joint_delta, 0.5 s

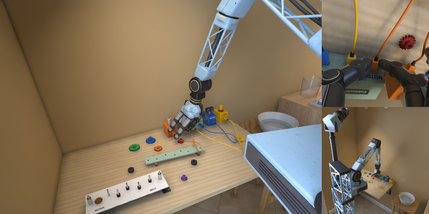R joints -11 48 12 114 -12 7 -85, 656 261 47, 17 19 -97, -43 90 10, 9, tips 0 -18 175, 30 99 175, 0 15 177, -30 98 175. Torso joints 586. Camera -198 491 610, 90 -9 -43, -14 -99 -7

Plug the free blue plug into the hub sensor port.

R499497499510499488501491t500522490i500500500m500467483r500501499
